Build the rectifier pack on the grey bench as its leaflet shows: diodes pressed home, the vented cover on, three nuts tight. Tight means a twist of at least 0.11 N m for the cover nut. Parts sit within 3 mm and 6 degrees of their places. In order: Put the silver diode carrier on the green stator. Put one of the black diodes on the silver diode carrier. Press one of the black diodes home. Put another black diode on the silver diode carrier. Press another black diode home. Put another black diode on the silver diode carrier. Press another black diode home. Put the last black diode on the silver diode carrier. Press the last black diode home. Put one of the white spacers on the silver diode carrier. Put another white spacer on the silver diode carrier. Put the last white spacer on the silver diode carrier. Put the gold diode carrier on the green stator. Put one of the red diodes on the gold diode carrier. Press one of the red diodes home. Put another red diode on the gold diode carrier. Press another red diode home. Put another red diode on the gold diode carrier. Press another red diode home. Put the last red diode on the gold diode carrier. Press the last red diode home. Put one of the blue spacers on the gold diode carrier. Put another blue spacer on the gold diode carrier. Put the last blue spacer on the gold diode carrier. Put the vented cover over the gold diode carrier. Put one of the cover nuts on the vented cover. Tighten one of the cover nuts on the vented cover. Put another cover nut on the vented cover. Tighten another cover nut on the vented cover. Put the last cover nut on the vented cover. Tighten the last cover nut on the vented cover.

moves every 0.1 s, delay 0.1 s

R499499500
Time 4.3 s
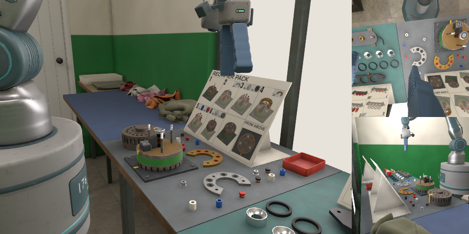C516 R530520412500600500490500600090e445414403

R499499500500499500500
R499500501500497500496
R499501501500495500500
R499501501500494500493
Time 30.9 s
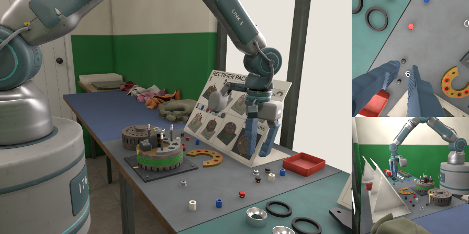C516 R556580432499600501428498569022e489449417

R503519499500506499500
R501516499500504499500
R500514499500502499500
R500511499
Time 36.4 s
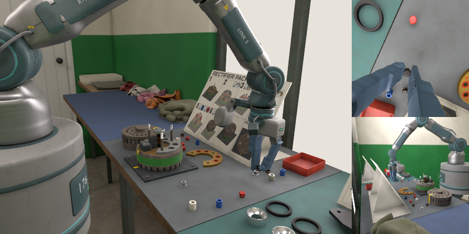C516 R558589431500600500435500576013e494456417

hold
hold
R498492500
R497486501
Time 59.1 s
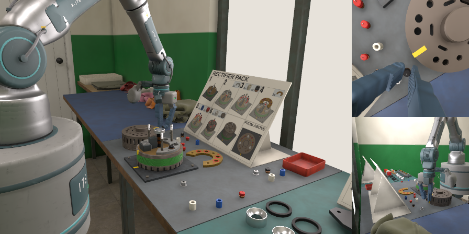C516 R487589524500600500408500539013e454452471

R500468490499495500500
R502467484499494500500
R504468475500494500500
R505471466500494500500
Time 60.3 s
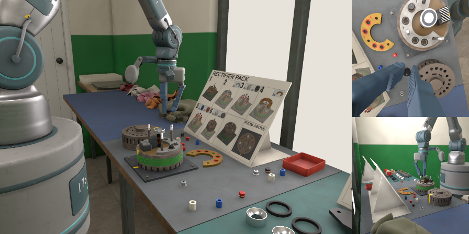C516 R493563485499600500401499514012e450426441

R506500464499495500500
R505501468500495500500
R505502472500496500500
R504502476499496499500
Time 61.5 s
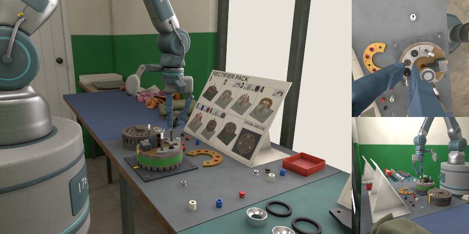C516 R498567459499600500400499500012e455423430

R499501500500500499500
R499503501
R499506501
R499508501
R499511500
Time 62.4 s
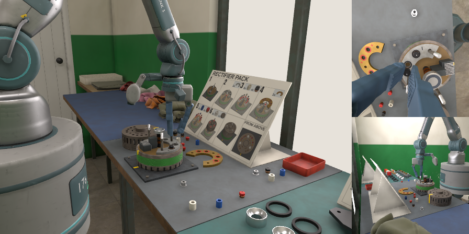C516 R498575460500600499400500500012e459427434

R499510499
R499507499
R499504499
R499501499
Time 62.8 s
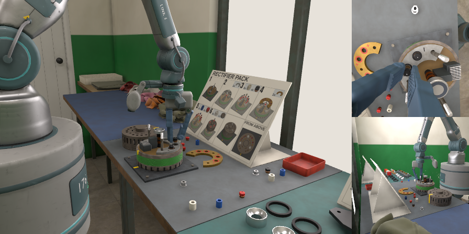C516 R498580460500600500400500500012e462430436

hold
R499499499
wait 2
R499499498
hold
R499499498
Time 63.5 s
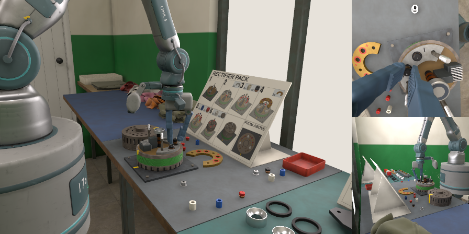C516 R498580460500600500400500500012e463431436

hold
R499500499
hold
hold
R499499499
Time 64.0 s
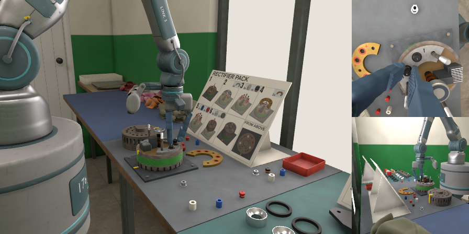C516 R498581460500600500400500500012e463431436

R499500499
hold
R499500499
R499500499
R500501499
hold
R500501499
hold
R500502499
hold
R499499499
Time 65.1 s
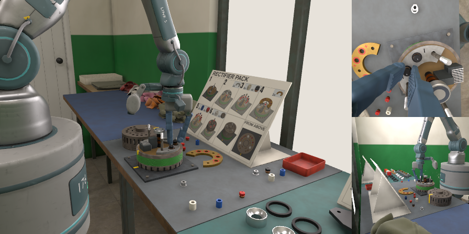C516 R498581460500600500400500500012e464431437

hold
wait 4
R500499499500500500515
R500498498500500500507
hold
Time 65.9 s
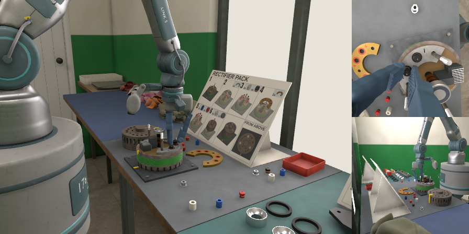C516 R498581460500600499400500500012e463431437

hold
R499499499
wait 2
R499498499
R498496499
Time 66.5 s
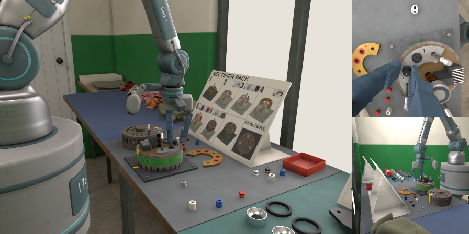C516 R498581460500600500400500500019e463431436

R498494499
R499492499
R500492499
R500493499
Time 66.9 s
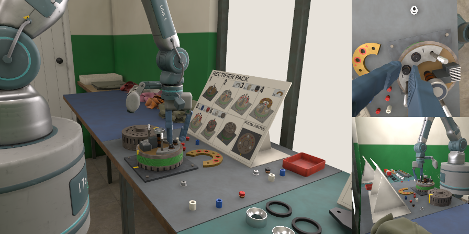C516 R498579460500600499400500500019e462430436

R501495499501499500500
R502497499
R503499499
R503500499
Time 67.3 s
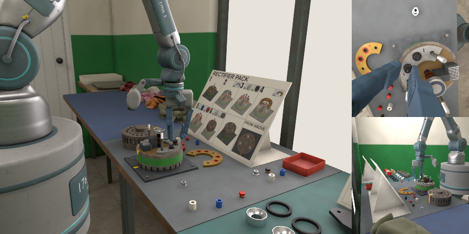C516 R499578460500600500400500499019e461429435

hold
hold
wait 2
R498499499
R498500499
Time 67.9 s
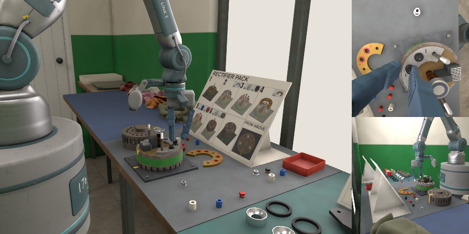C516 R500578460500600500400500499019e462429435

hold
R499500499
R499501499
hold
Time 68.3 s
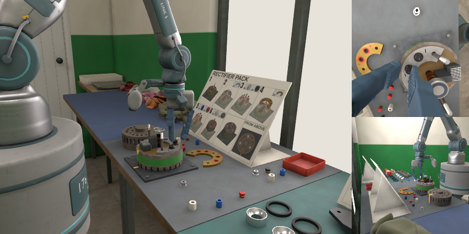C516 R499578460500600500400500499019e462430435

R500502499
hold
R500503498
R500504498
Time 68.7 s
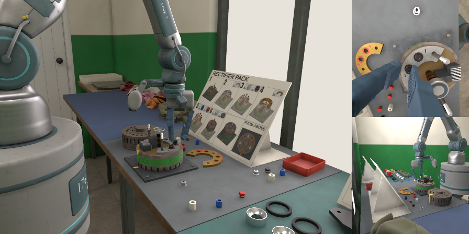C516 R499578460500600500400500499019e462430435

R500504499
R500504499
R500505499
hold
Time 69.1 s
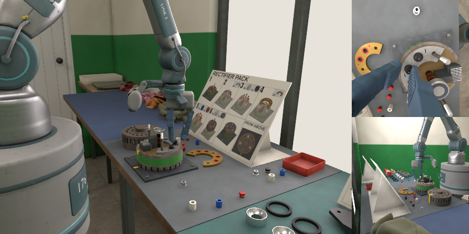C516 R499579460500600500400500499019e463430435

R501505499
R501506499
hold
R500506499
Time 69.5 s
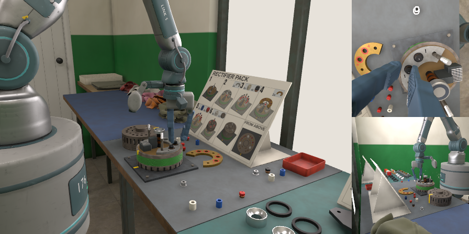C516 R499580460500600500400500499019e463431435

hold
R500507499
R500508499
R500509498
hold
R500510498
R500499499
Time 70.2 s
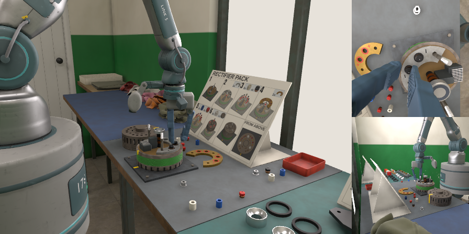C516 R499580460500600501400500499019e463431435

hold
hold
hold
hold
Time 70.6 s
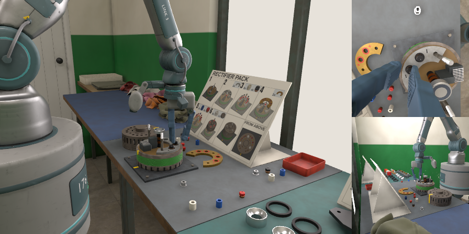C516 R500579460500600500400500499019e463430435

hold
R498495498
R499489498
R503485498500499499500
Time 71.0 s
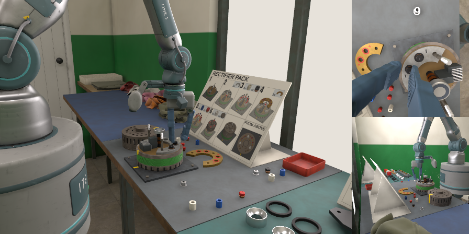C516 R500578460500600500400500499019e463430435

R506485497500498500500
R512486496500497500500
R516487495500496500500
R521487494500496500500
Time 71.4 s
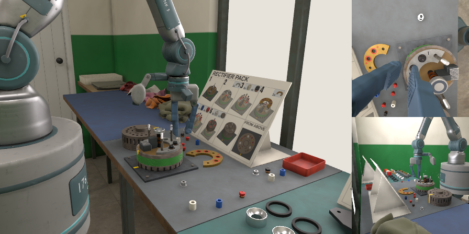C516 R503573458500600500400500495019e461427432

R525487493500496500500
R530488492500496500500
R533489491500496499500
R538491490500495499500
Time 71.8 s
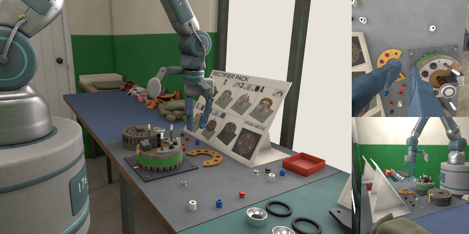C516 R515568456500600501401500489019e463428429

R541493490499495500500
R544497490499495500500
R544502490500495499500
R544506489500494499500
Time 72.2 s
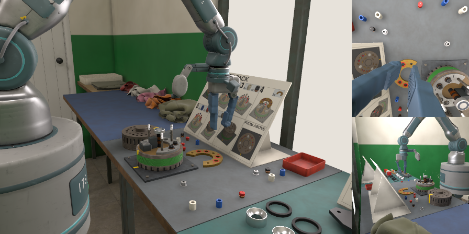C516 R533566452499600500402499481019e471432426

R544510489500494499500
R542514490500495499500
R539516490500495499500
R535517491500495499500
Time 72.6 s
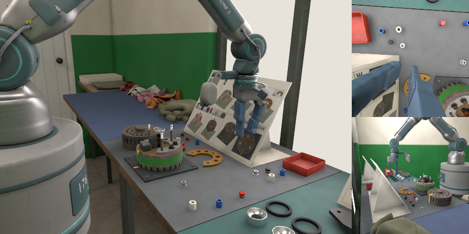C516 R552571447499600500404499473019e482443425

R531518492500496498500
R525519493500496498500
R520519495500496499500
R514519496500497499500
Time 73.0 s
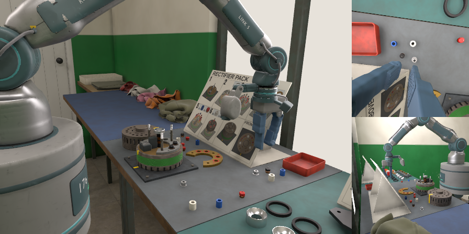C516 R565580444500600500406500467019e492454423

R509519497500497499500
R505517498500497499500
R502515499500497499500
R500513499
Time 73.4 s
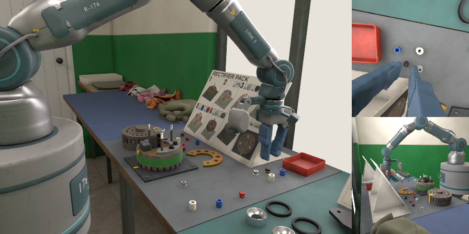C516 R569588443500600500407500462019e496463424

R500511499
R499506499
R499501499
hold
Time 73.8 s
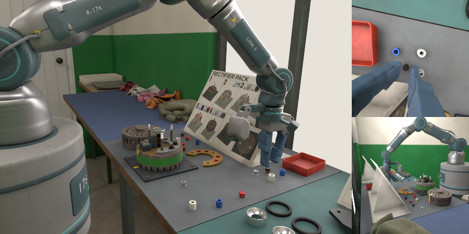C516 R569592443500600500408500462019e498466424

hold
R500500500
R500501501
R499502501
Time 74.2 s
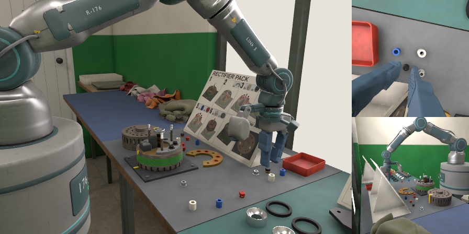C516 R569593443500600500408500462019e498466424

R499503501
R499503501
R499502501501500500500
hold
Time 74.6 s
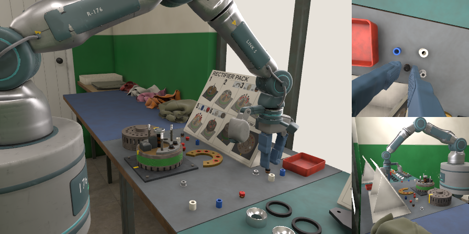C516 R569594444500600500408500462019e499467424

hold
hold
R499500499
R499502499
R499503499
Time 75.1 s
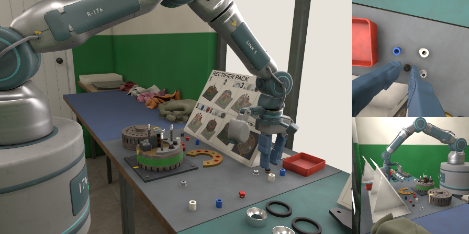C516 R569595444500600500408500462019e499468424

R499504499499500500500
R499505499
R499505500
R499504499
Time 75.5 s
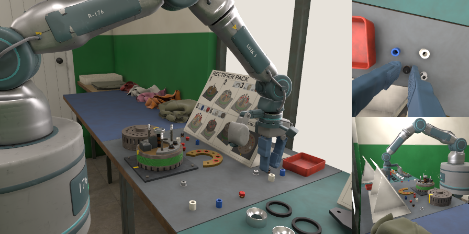C516 R569597444500600499408500462019e499469425

R499503499
R499502499
R499501500
R500500500
